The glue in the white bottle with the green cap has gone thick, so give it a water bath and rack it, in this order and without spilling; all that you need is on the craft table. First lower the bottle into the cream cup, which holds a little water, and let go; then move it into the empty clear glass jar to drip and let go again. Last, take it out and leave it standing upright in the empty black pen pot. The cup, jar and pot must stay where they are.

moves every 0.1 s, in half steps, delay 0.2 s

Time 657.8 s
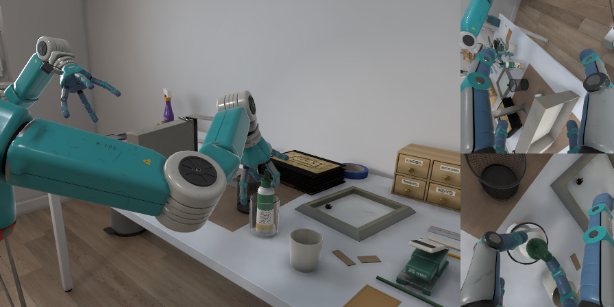C517 R525580454536589530565500424043t500471623i587500616m500528623r418500618e486553371 L410539488561564453425530441126t500573623i573500623m500427623r427500623e323551530

Ri503500497r494500496
Ri503500497m500501500
Ri503500497
Ri502500498
Ri504500496
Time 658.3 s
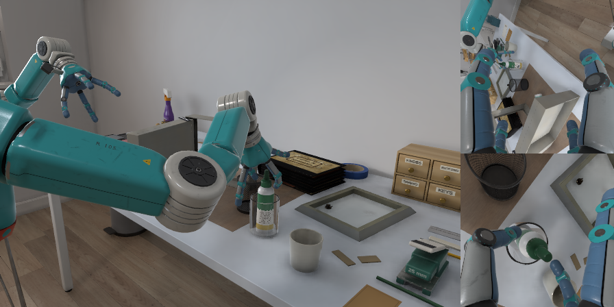C517 R525580454536589530565500424057t500465623i592500612m500535623r404500609e486553371 L410539488561564453425530441126t500573623i573500623m500427623r427500623e323551530

hold
R498498498t500504500m500496500
R500504498m500495500
R500510498t500508500m500491500
R500510498t500502500m500496500
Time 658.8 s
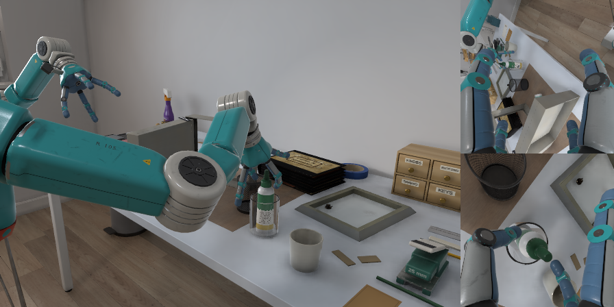C517 R525580454536589530565500424056t500465623i592500612m500535623r404500609e486553371 L410539488561564453425530441126t500573623i573500623m500427623r427500623e323551530

R502506500t500508498i502500498m500489497r502500502
Rt500504500i504500496m500496500r500500499
Rt500505499i504500497m500492498r501500501
Rt500500501i505500496m500500501r499500499
Rt500503501m500498501
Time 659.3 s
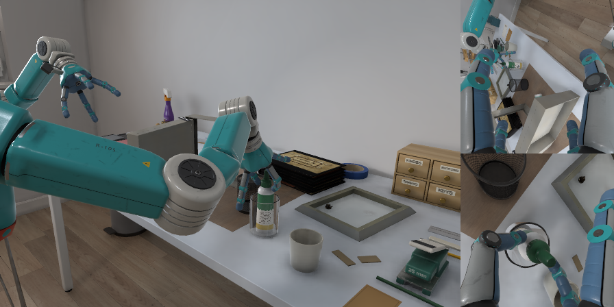C517 R526583454536589530564500424036t500474622i591500613m500524622r405500609e486554371 L410539488561564453425530441126t500573623i573500623m500427623r427500623e323551530

Rm500498501
Rt500504501m500497501
Rt500505500m500496500
Rt500505500m500496500
Rt500506500m500495500
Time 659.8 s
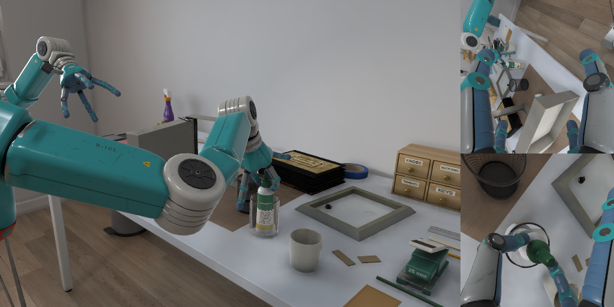C517 R526583454536589530565500424030t500478623i596500609m500521623r405500610e486554371 L410539488561564453425530441126t500573623i573500623m500427623r427500623e323551530

Rt500501500m500495500
Rt500506497m500492496r499500499
Rt500511493i497500502m500484491r502500501
Rt500517490i494500505m500478486r505500504
Rt500516491i493500506m500479487r506500505
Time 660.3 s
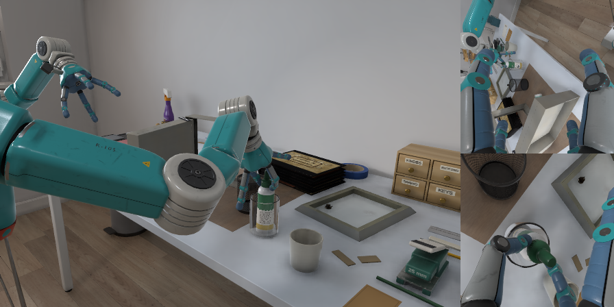C517 R526583454536588530565500424023t500481624i596500609m500518624r405500610e486554371 L409539488561564453425530441126t500573623i573500623m500427623r427500623e323551530

Ri494500504m500478488r505500504
Ri496500503r503500502
Ri497500502r503500502
R498494498i495500503
R498482498i497500502r502500501
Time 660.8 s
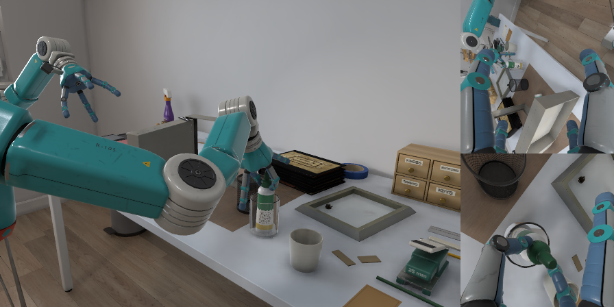C517 R526583454536589530564500424021t500483622i587500616m500517623r413500616e486554371 L410539488561564453425530441126t500573623i573500623m500427623r427500623e323551530

R500466498
R500440500i497500501m500478487r502500501
R498422500i498500501r503500502
R498416500500498500500
R500418500i497500502r503500502
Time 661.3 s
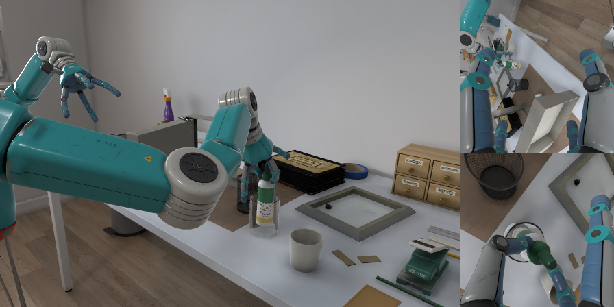C517 R526576454536589530564500424021t500483622i583500619m500517623r416500618e487550371 L410539488561564453425530441126t500573623i573500623m500427623r427500623e323551530

R499430510500498500500e503470525
R495444526500496500500t500515493i498500501r500500499
R487454551500492500500
R485462573500490500500r500500499
R481474588500488500500i499500500r504500502
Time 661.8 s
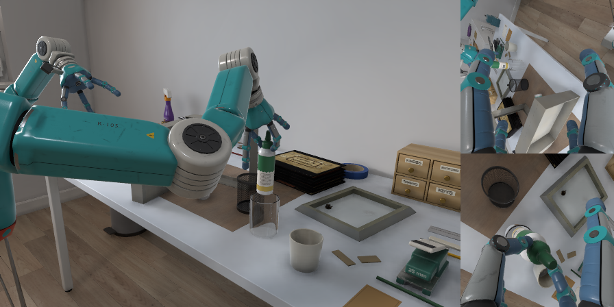C517 R526557457535589531566500425021t500483622i579500621m500517623r420500620e489541377 L410539488561564454425530441126t500573623i573500623m500427623r427500623e323551530

R480486592500486500500
R481498584500486500500
R483508572500488498500i498500501r503500501
R488514547500492498500
R493514523
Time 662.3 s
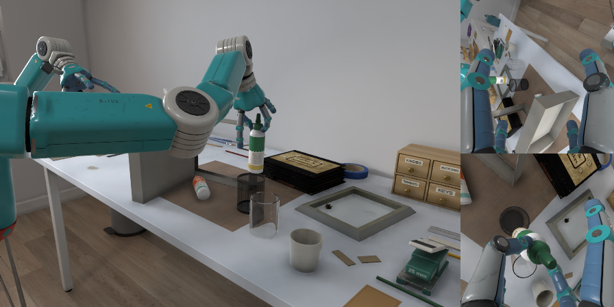C517 R521552480530589534575500433021t500483623i578500621m500517623r423500621e482531398 L410539489561564454425530441126t500573623i573500623m500427623r427500623e323551530

R497508508
hold
hold
hold
R498510498
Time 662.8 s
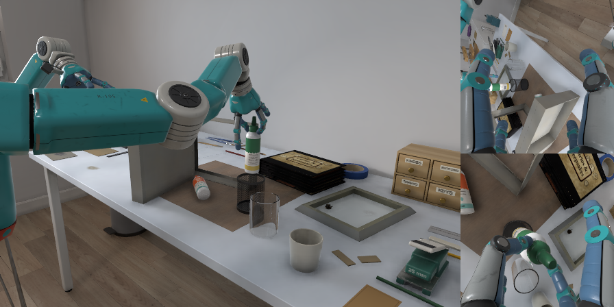C517 R519556487529589535577500436021t500483623i576500622m500517623r425500622e479531404 L410539488561564453425530441126t500573623i573500623m500427623r427500623e323551530

R496526498
R494546497
R492560497e497546490
R492570497
R496570498
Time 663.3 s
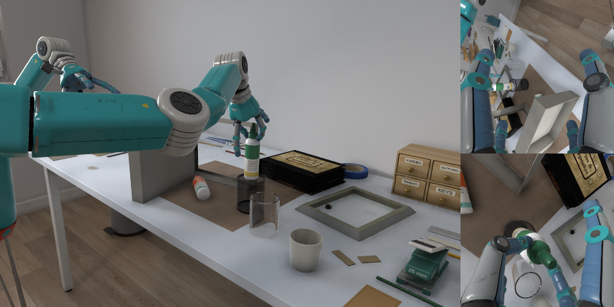C517 R519562487530589535577500436021t500483623i576500622m500517623r425500622e479534403 L410539489561564453425530441126t500573623i573500623m500427623r427500623e323551530

R498562498
R498550498
R498532498
R498518498
R498504500
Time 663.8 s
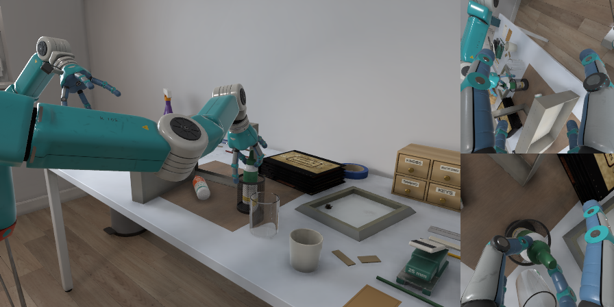C517 R518581487530589535577500436021t500483623i576500622m500517623r425500622e478545401 L410539488561564453425530441126t500573623i573500623m500427623r427500623e324551530

R498498500
hold
hold
Rt500508496m500488494
Rt500501500m500499500
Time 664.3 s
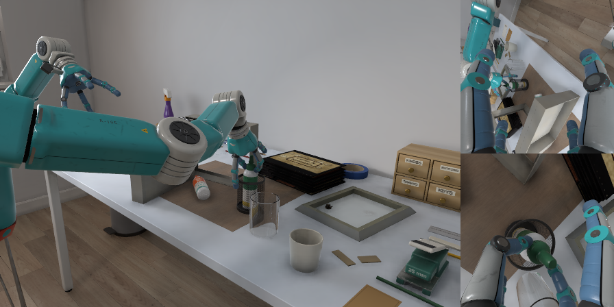C517 R518583487530589535577499436021t500483623i576500622m500517623r425500622e477546401 L409539488561564453425530441126t500573623i573500623m500427623r427500623e324551530

Rt500498500m500502500
Rt500497500m500503500
Rt500496500m500504500
Rt500492500i506500497m500508500r494500497
Rt500489500i512500493m500509500r489500494
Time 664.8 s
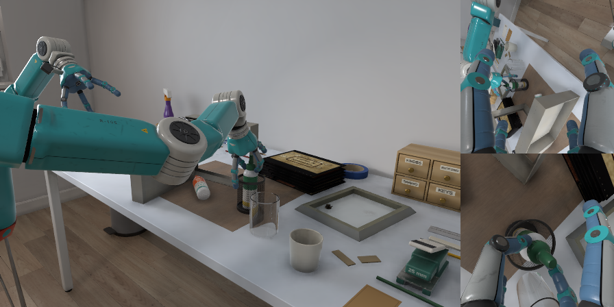C517 R518583487530589535577500436025t500481623i576500622m500520623r425500622e477546401 L409539488561564453425530441126t500573623i573500623m500427623r427500623e324551530

Rt500492500r485500491
Ri511500493r486500491
Ri510500492r491500494
R498492498t500493500i508500493m500508500r494500496
R496480498t500485500m500516500r496500497
